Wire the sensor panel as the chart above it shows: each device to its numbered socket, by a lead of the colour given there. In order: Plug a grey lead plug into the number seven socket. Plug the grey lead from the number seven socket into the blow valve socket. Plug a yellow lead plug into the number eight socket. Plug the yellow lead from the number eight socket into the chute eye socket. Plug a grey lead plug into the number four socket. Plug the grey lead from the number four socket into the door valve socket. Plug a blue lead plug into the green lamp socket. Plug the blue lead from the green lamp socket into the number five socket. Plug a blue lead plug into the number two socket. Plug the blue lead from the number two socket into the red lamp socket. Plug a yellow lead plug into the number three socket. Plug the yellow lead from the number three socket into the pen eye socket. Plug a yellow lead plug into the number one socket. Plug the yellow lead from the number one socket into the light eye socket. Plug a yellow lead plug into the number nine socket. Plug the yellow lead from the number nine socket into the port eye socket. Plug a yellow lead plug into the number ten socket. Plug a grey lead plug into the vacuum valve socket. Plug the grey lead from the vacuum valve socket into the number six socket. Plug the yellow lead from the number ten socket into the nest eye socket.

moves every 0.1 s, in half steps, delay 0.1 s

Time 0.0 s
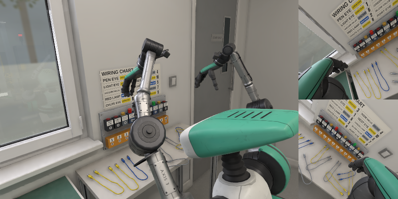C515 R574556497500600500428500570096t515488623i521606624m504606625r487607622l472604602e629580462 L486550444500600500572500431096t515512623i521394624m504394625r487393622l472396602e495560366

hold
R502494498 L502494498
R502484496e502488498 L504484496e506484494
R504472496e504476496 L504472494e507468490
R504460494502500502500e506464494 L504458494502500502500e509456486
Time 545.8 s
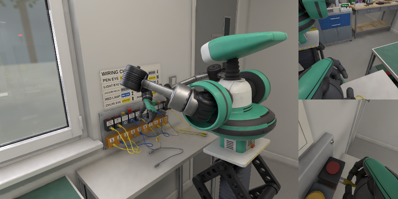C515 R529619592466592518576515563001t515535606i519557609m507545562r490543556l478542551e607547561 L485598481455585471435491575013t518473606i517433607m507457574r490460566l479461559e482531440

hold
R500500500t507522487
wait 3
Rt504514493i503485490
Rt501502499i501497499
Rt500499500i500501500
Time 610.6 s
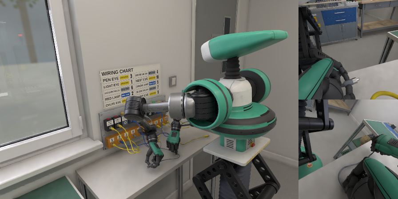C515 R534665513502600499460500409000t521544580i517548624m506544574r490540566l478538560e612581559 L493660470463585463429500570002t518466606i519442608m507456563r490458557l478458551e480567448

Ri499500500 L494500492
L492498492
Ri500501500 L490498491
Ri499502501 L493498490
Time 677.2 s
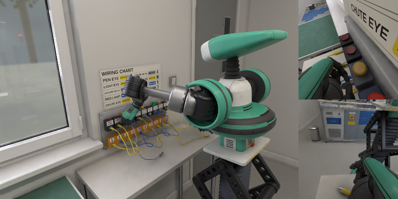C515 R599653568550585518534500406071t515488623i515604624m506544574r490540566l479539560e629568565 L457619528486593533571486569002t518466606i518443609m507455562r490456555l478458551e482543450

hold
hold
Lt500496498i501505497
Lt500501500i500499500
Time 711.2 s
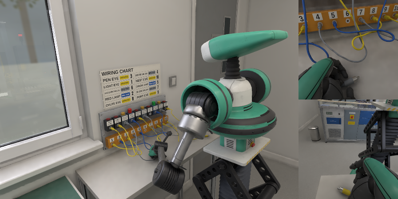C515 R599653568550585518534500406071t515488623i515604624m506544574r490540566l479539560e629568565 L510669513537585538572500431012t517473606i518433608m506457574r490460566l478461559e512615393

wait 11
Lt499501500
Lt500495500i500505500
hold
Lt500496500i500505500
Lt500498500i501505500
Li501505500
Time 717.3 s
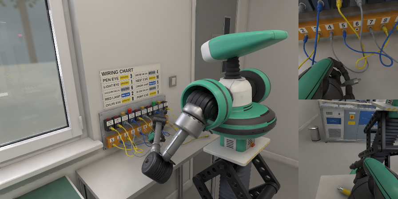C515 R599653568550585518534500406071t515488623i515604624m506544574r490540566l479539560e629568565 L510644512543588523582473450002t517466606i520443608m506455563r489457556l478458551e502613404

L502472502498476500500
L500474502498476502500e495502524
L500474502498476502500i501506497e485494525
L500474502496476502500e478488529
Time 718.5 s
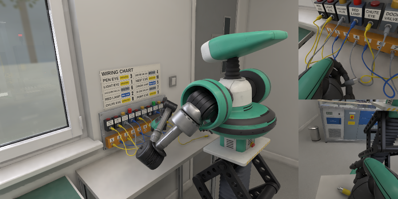C515 R599653568550585518534500406071t515488623i515604624m506544574r490540566l479539560e629568565 L510628516522589539597475502002t517466607i518443608m506455563r489457556l478458551e495608423

L503470526504476504500e491480556
L504472530504476504500e491474560
L504474534504478504500e474448563
L504476536504478506500e460420564
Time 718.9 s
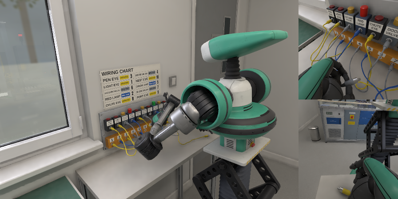C515 R599653568550585518534500406071t515488623i515604624m506544574r490540566l479539560e629568565 L510621522511588545596478519002t517466607i518443608m506455563r489457556l478458551e493604434

L502478536504476506500t500495498e466412564
L500480534504476504500t500494497i501507496e479418561
L500484534504476504500t501493497i502508496e491432556
L498488534504476504500t501492496i502509495e501444552
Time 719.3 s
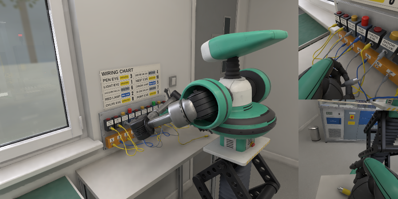C515 R599653568550585518534500406071t515488623i515604624m506544574r490540566l479539560e629568565 L510617530499587549592482535002t517466606i518443608m506455563r489457556l478458551e486587448

L498490534504480504500t501491496e509456547
L498496534502482502500t501492496e514470541
L496500536500486502500t501495498i500505497e516472539
L492502540500490502500e516470537
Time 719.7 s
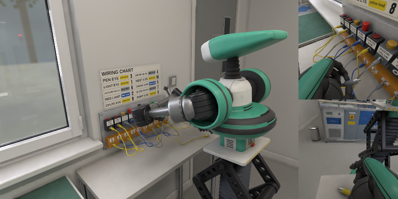C515 R599653568550585518534500406071t515488623i515604624m506544574r490540566l479539560e629568565 L509615537488586550586483549002t516466606i519443608m506455563r489457556l478458551e488577459

L490502543500492500500e516468535
L491502546498492500500t501494497i501507497e520468537
L492504544498492502500t501493497i501508496e524470535
L490504539500492502500t502492496i502509495e524472533
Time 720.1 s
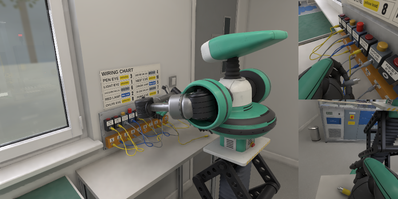C515 R599653568550585518534500406071t515488623i515604624m506544574r490540566l479539560e629568565 L507616546484586548582485555002t517466607i518443608m506455563r489457556l478458551e492570467

L488506533500492500500t502491496e522472529
L490510528500492500500t502490495i502510494e521478525
L493510518500494502500t501490495e515484519
L493514510t501491496i501508496e509492511
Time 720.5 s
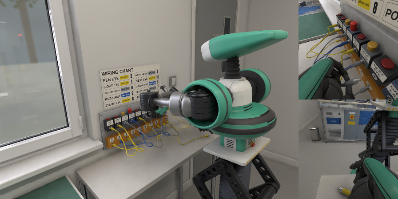C515 R599653568550585518534500406071t515488623i515604624m506544574r490540566l479539560e629568565 L504617554480586547578486560002t517466606i519443608m506455563r489457556l478458551e497565473

L492518508500498500500t501495497i501506497e506500504
L494524506t501496498i501505498
L496536504
L496538504
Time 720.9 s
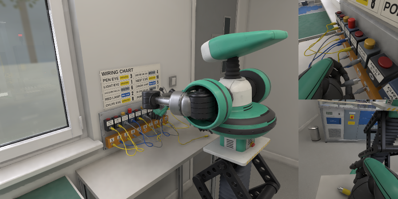C515 R599653568550585518534500406071t515488623i515604624m506544574r490540566l479539560e629568565 L503622556478586546577486562002t517466606i518443608m506455563r489457556l478458551e499565475

L496538502t501495498
L498536500
L498532500
L500528500
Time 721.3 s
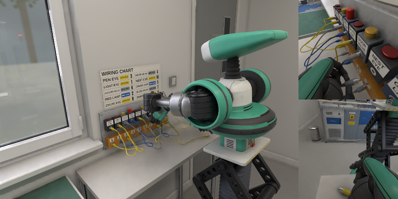C515 R599653568550585518534500406071t515488623i515604624m506544574r490540566l479539560e629568565 L502630556478586546577487562002t517466607i519443609m506455563r489457556l478458551e500568476

L500520500
L498514500
L498508500
hold
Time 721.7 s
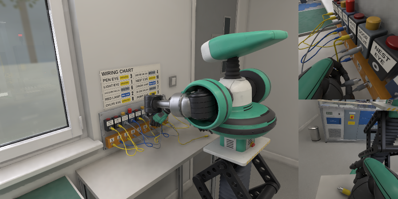C515 R599653568550585518534500406071t515488623i515604624m506544574r490540566l479539560e629568565 L502634556478586546577487562002t517466607i518443609m506455563r489457556l478458551e501570476

L500500500
hold
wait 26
L498500498
L496502496500498500500
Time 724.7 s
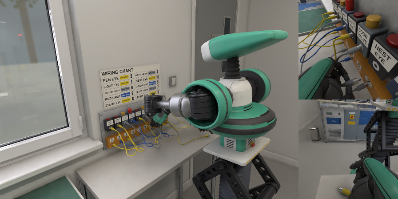C515 R599653568550585518534500406071t515488623i515604624m506544574r490540566l479539560e629568565 L502635556478586546577486562002t517466607i519443609m506455563r489457556l478458551e501571476

L494502496
L494502494500496500500
L492504494498496500500
L492506494498496500500
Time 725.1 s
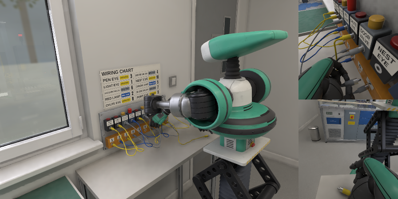C515 R599653568550585518534500406071t515488623i515604624m506544574r490540566l479539560e629568565 L501636555477586545576487564002t517466607i519443609m506455563r489457556l478458551e501571475

L494506492500496500500
L494506492500496498500
L492506492500496498500
L492506494500496500500
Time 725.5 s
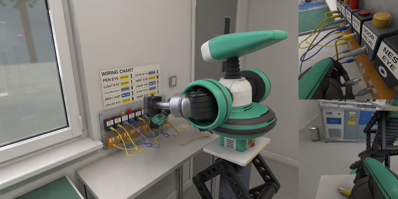C515 R599653568550585518534500406071t515488623i515604624m506544574r490540566l479539560e629568565 L499637554477587544574487566002t517466607i519443609m506455563r489457556l478458551e500572475

L492506494498496500500
L494506494498494500500
L494506492
L494506492500496500500
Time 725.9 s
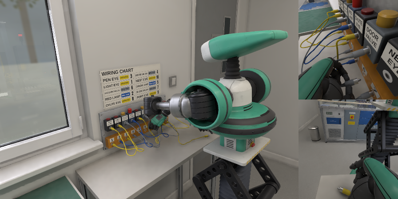C515 R599653568550585518534500406071t515488623i515604624m506544574r490540566l479539560e629568565 L498638552475587542572487569002t517466607i519443609m506455563r489457556l478458551e500572475

L492508494500496500500
L492508494500496500500
L494508494
L494508494500498500500
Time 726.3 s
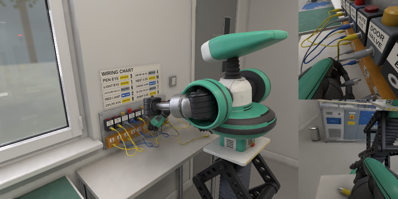C515 R599653568550585518534500406071t515488623i515604624m506544574r490540566l479539560e629568565 L496640551474587541570488571002t517466607i519443609m506455563r489457556l478458551e500573474

L494508494
L494508496
L494510496
L494510496t501494497i501507496
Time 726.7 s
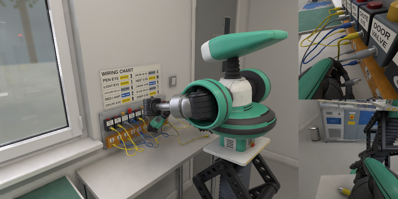C515 R599653568550585518534500406071t515488623i515604624m506544574r490540566l479539560e629568565 L495642550473587541569488571002t517466607i519443609m506455563r489457556l478458551e500574474

L494510496
L494510498t501493497
L494510500t501492497i501508496
L496510500t502491496i502509495
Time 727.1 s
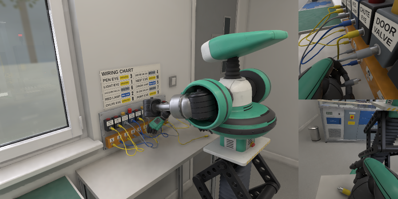C515 R599653568550585518534500406071t515488623i515604624m506544574r490540566l479539560e629568565 L494644549473587541569488571002t517466606i518443608m506455563r489457556l478458551e499575473

L496510500t502490495i502510494
L494508502
L494506502
L494504502
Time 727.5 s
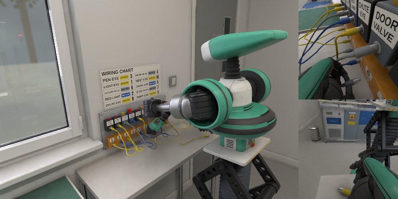C515 R599653568550585518534500406071t515488623i515604624m506544574r490540566l479539560e629568565 L493646550473587541569488571002t517466606i518444608m506455563r489457556l478458551e500576473

L496504502t501492496i501508496
L496504500
L498502500t501495498i501505498
Li501506497
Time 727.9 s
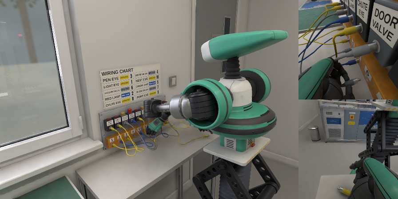C515 R599653568550585518534500406071t515488623i515604624m506544574r490540566l479539560e629568565 L492647550473587541569488571002t517466606i518443608m506455563r489457556l478458551e500576473

hold
hold
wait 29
L498500500500500498500
hold
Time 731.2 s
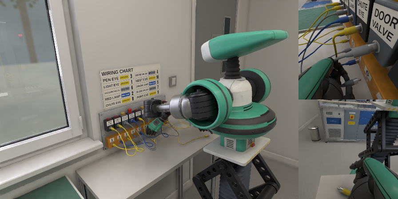C515 R599653568550585518534500406071t515488623i515604624m506544574r490540566l479539560e629568565 L492647550473587541569488571002t517466607i518443609m506455563r489457556l478458551e500576473

L496500500
hold
L496500502
L498498504
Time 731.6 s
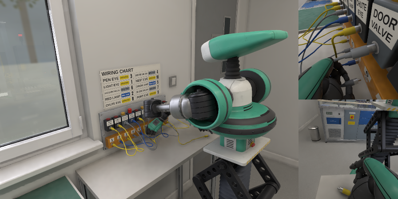C515 R599653568550585518534500406071t515488623i515604624m506544574r490540566l479539560e629568565 L492647550474587541569488571002t517466607i518443609m506455563r489457556l478458551e500576473

L498500504
L496500504500502498500
L496500504498502498500
L494500504
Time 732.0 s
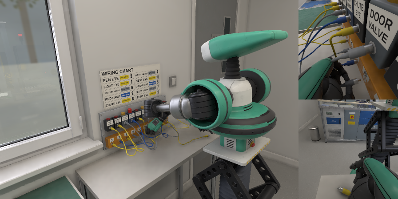C515 R599653568550585518534500406071t515488623i515604624m506544574r490540566l479539560e629568565 L491647551474588541570488571002t517466607i518443609m506455563r489457556l478458551e500576474

L496500504
L496500504
L496500504
L496500504
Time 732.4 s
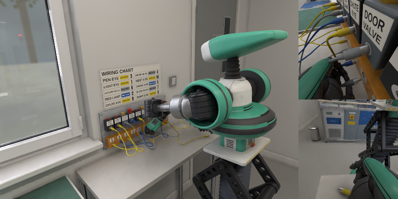C515 R599653568550585518534500406071t515488623i515604624m506544574r490540566l479539560e629568565 L490647552475588540570488571002t517466607i518443609m506455563r489457556l478458551e501576474

L496500504
L496500504
L496500504m500500501
Lt501493497i501507496
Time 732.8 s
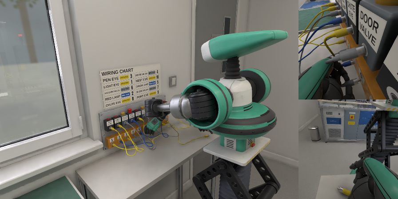C515 R599653568550585518534500406071t515488623i515604624m506544574r490540566l479539560e629568565 L490647553475588540570488571002t517466607i518443609m506455563r489457556l478458551e502576475

L496502502m500501500
L498500500t502491496i502509495m500500499
Lt502491496
hold
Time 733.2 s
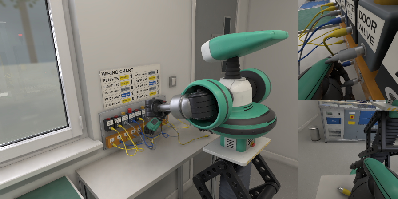C515 R599653568550585518534500406071t515488623i515604624m506544574r490540566l479539560e629568565 L489647553475588540570488571002t517466607i518443609m506455563r489457556l478458551e502576475

hold
L500500500
hold
Lt501490495
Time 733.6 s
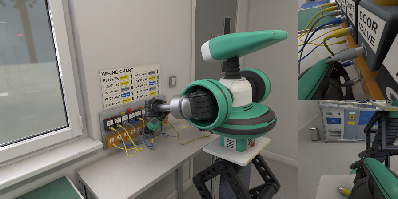C515 R599653568550585518534500406071t515488623i515604624m506544574r490540566l479539560e629568565 L489647553475588540570488571002t517466607i519444609m506455563r489457556l478458551e502576475

Lt501493497i501507496
Lt501495498i501505497
hold
Lm500500501
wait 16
L498500502
L496500502
L496498504t501494497i500506497
Lt501493497i500507496
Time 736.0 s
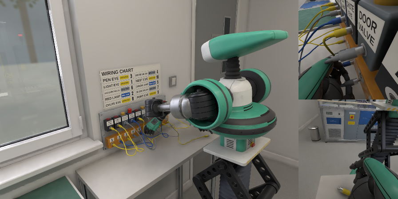C515 R599653568550585518534500406071t515488623i515604624m506544574r490540566l479539560e629568565 L489647553475588540570488571002t517466607i519443608m506455564r489457556l478458551e502576475

L496500504t501492497i501508496m500500499
L496500504t502491496i502509495
L496500504t502490496i502510495
Lt502489495i502511494
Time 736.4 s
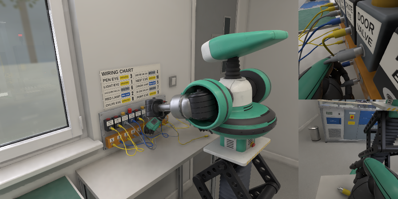C515 R599653568550585518534500406071t515488623i515604624m506544574r490540566l479539560e629568565 L489647553475588540570488571002t516466606i519443608m506455563r489457556l478458551e502576475

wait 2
Lt503488494i503512493
L496500504t504481489i504518488m500500501r500500501
L494500504t504477485i505521484
L494500506r501500500
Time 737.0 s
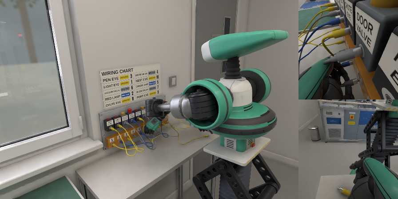C515 R599653568550585518534500406071t515488623i515604624m506544574r490540566l479539560e629568565 L489647554475588540570488571001t516466606i518443608m506455563r489457556l478458551e502576475

Li505522484r500500499
L492498506m500500499
hold
L490500505
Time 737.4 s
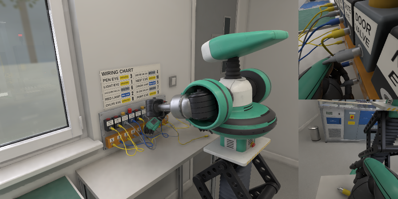C515 R599653568550585518534500406071t515488623i515604624m506544574r490540566l479539560e629568565 L489647554475588540570488571001t516465606i518443608m506455563r490457556l478458551e502576475

L490500507
hold
L492500508
L492500508
L491500510
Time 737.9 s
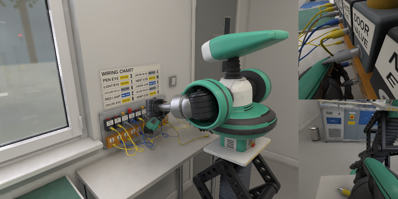C515 R599653568550585518534500406071t515488623i515604624m506544574r490540566l479539560e629568565 L488647554475588540570488571001t515465606i518443608m506455563r490457556l478458551e503576476

L489500511
hold
L491500510
L492500508
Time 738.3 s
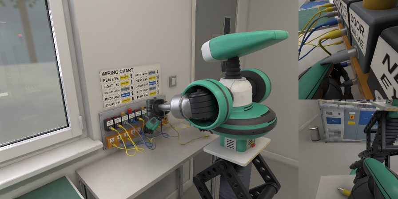C515 R599653568550585518534500406071t515488623i515604624m506544574r490540566l479539560e629568565 L488647555474588540570488571001t515465606i518443608m506455563r490457556l478458551e503576476

L492500508
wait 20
L492500506
hold
L494498504
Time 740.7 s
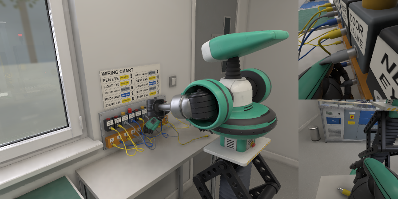C515 R599653568550585518534500406071t515488623i515604624m506544574r490540566l479539560e629568565 L488647555474588540570488571001t515465606i518443608m506455563r490457556l478458551e503576476

L496498502
L498498502
L498500500
hold
